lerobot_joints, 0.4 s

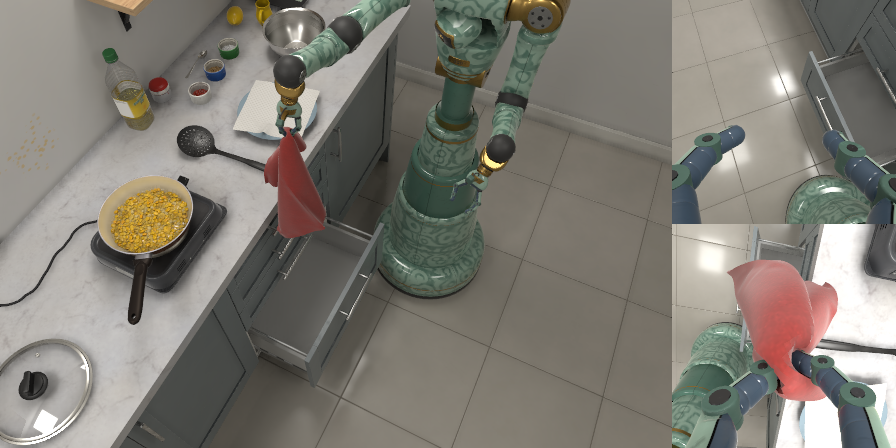R joints 81 17 -26 39 28 -106 77, 552 -250 1233, 14 -5 -99, 24 -97 8, 0, tips 0 -3 98, 0 7 98. L joints 6 -1 7 110 17 -78 62, 417 151 1024, 60 -25 -76, -39 -92 0, 40, tips 0 25 97, 0 -25 97. Torso joints 581. Camera 1258 266 2193, -47 -27 -84, -45 89 -3
{"right_j1.pos": 80.7, "right_j2.pos": 17.0, "right_j3.pos": -25.9, "right_j4.pos": 38.9, "right_j5.pos": 28.2, "right_j6.pos": -106.3, "right_j7.pos": 76.9, "right_grip.pos": 0, "right_thumb_x.pos": 0.0, "right_thumb_y.pos": -2.7, "right_thumb_z.pos": 98.3, "right_index_x.pos": 0.0, "right_index_y.pos": 7.3, "right_index_z.pos": 98.0, "left_j1.pos": 5.6, "left_j2.pos": -1.4, "left_j3.pos": 6.8, "left_j4.pos": 109.6, "left_j5.pos": 17.4, "left_j6.pos": -78.4, "left_j7.pos": 61.6, "left_grip.pos": 48, "left_thumb_x.pos": 0.0, "left_thumb_y.pos": 25.4, "left_thumb_z.pos": 96.6, "left_index_x.pos": 0.0, "left_index_y.pos": -25.1, "left_index_z.pos": 96.8, "t1.pos": 580.6}

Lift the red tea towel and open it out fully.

{"right_j1.pos": 72.4, "right_j2.pos": 25.7, "right_j3.pos": -37.4, "right_j4.pos": 62.7, "right_j5.pos": 46.0, "right_j6.pos": -108.9, "right_j7.pos": 96.0, "right_grip.pos": 0, "right_thumb_x.pos": 0.0, "right_thumb_y.pos": 23.5, "right_thumb_z.pos": 78.7, "right_index_x.pos": 0.0, "right_index_y.pos": -25.6, "right_index_z.pos": 72.1, "left_j1.pos": 5.6, "left_j2.pos": -1.4, "left_j3.pos": 6.8, "left_j4.pos": 109.4, "left_j5.pos": 17.4, "left_j6.pos": -78.2, "left_j7.pos": 61.6, "left_grip.pos": 48, "left_thumb_x.pos": 0.0, "left_thumb_y.pos": 25.6, "left_thumb_z.pos": 96.6, "left_index_x.pos": 0.0, "left_index_y.pos": -25.2, "left_index_z.pos": 96.7, "t1.pos": 581.7}
